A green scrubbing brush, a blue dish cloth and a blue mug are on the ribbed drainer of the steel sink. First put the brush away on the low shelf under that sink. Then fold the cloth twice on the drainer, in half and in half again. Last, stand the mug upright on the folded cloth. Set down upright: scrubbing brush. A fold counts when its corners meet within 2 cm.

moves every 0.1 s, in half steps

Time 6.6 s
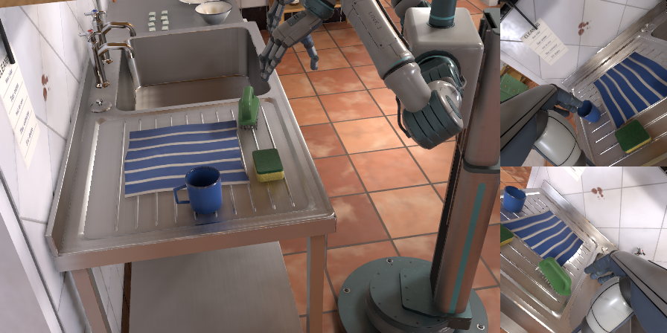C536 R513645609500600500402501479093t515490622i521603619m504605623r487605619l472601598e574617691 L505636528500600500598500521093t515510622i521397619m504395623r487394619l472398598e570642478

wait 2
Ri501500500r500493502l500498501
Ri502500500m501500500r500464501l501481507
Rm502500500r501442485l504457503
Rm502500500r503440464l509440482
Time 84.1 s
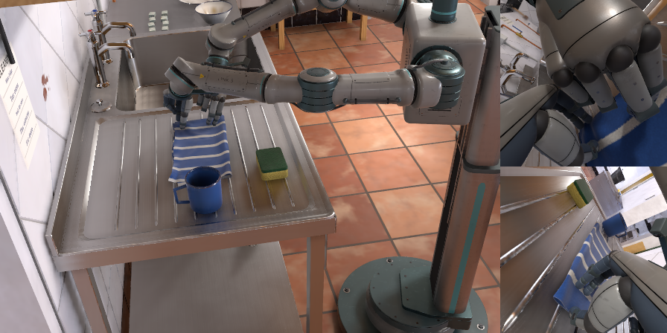C536 R453703592467594492510495401026t514527622i524568623m506568623r492531578l482532571e540637646 L431704589481598497517500401026t515473622i524433623m506432623r491469578l482468570e521656538

Rt501505500i500495500m500495500 Lt500494500i500507499m500505500
hold
Rt501506500i500493500m500494500 Lt500494500m500505500
Rt501506500i500492499m500494500 Lt500494500i500505499m500505500
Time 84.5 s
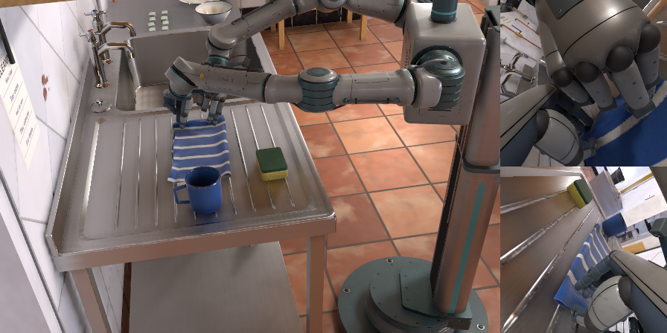C536 R453703592467594492510495401017t514531622i524565623m506562623r492531578l482532571e540637646 L432704589481598496517499401016t515469622i524439623m506438623r491469578l482468570e521656538

Rt501506500i500492499m500494500 Lm500505500
R496514502i500494499m500494500 Lt500495500m500505500
Rt501506500i500495499m500494500 L496512500502500500500t500495500i500496501m500505500
Rt501505500i500495499m500494500 Lt500494499m500505500
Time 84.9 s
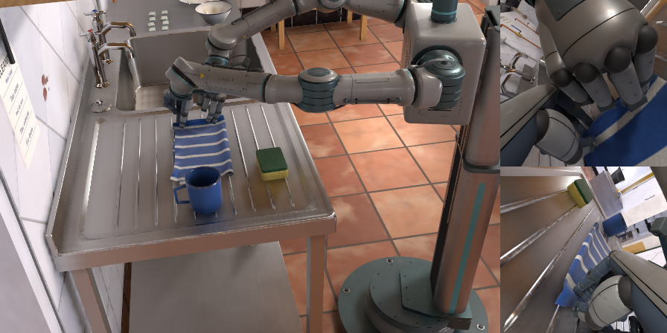C536 R453703592467594492510495401004t514537623i524558622m506554623r492531578l482532571e540638646 L432704589481598496517500401009t514465623i524438623m506444623r491469578l482468570e521656538

Rt501506500i500495499m500494500 Lt501493499m500505500
Rt502506500i500495499m500494500 Lm500505500
Rt502507499i500495498 L496514500t501495500m500505500
Rt502502499i500495498m500497498 Lm500506499
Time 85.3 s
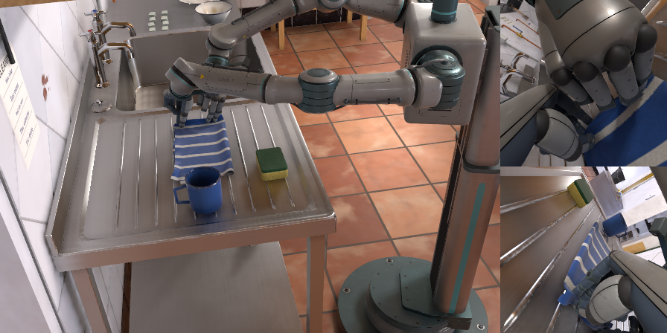C536 R453703592467594493510496401000t513539623i524552620m507552625r492531578l482532571e540638646 L432704589480598497517500402005t514462623i524437623m506448624r491469578l482468570e521656537

Rt502507497i499498499m499494497 Lt501494499
Rt504520492i498494498m498487494r500499497l501500498 Lt501495498i500503499m500504498
Rt506531485i496489496m497482491r500499496l502499496 L496514500t503482493i499510498m499511495r500501497l501500499
Rt507536480i496486494m498479488r500499496 L496514500502502498500t504471485i498515496m498516491r501501496l501501496
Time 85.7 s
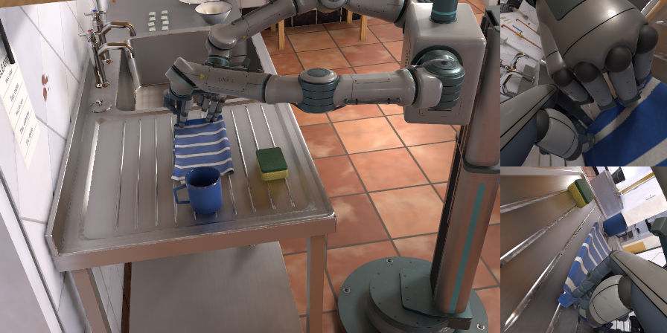C536 R453703592467594493510496401000t513540623i523550620m506551625r492531576l483531568e540638646 L432704589480598497517500401001t515461623i524443622m508448624r491469578l482468569e521656537

Rr500499496l502499496 Lt506466480i497515495m497519488l502501496
R498514500498498498500r500499496l501499496 L496512500500500498500t505465480i497513495m496521488r500501496l502501496
Rr500499496l501499496 Lr500501496l501500496
R498514500500500498500r500499496l501499496 L496512500r500501496l501501496
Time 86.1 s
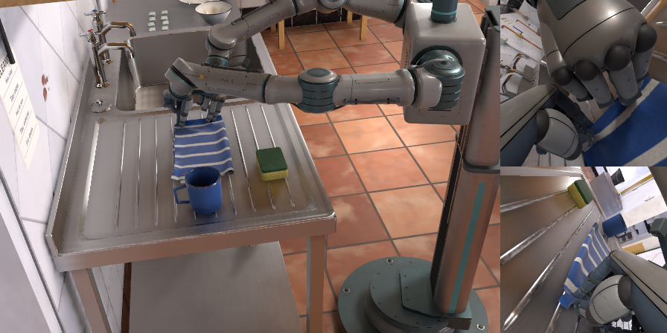C536 R453703592467594492511495401000t513540623i521550620m506551625r492529572l484530563e540638646 L432704589481598497517500401000t515460622i522445621m507448624r492470573l484469563e521656538

Rr500499496l501500497 L496514500r500501496l501501496
Rr500499496 Lr500501496l501500496
R498512500r500499496l500501498 Lr500501496
Rr500499496 Lr500501496
R498514500r500500496l500501498 L496512500r500501496l500500498
Lr500500496
Rr500500497
